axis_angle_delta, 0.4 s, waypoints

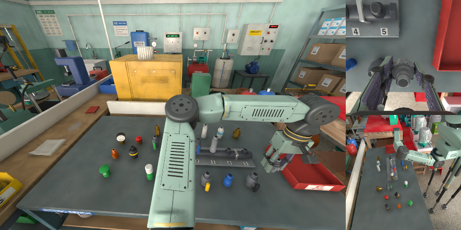R 552 -380 96, 0 0 -100, -4 -100 0, 41. Base. Camera 245 2 515, 84 1 -54, 2 -100 0

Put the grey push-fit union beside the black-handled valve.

position: -1.3 -0.2 -4.2; rotation: 0.38 0.93 -0.01 0.5; gripper: 3.1
base: 0.0 0.0 -0.1
